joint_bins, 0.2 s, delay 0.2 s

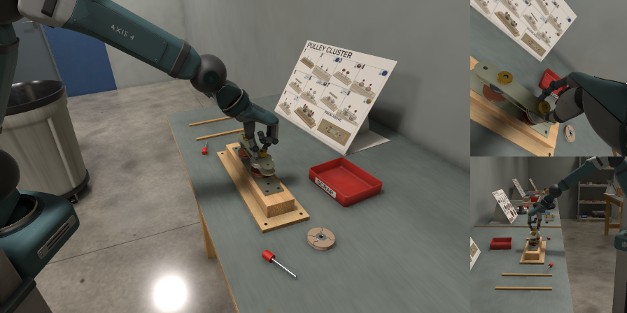R joints 64 19 106 18 0, 324 -506 130, 0 0 -100, 44 -90 0, 7, tips 0 32 125, 30 62 126, 7 45 69. Torso joints 580. Base. Camera -323 -593 505, 84 20 -51, 19 -98 -7

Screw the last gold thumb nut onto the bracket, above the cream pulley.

128 128 128 128 128 38 123 131 128 133 126 128 128 128 128 128 128 128 128
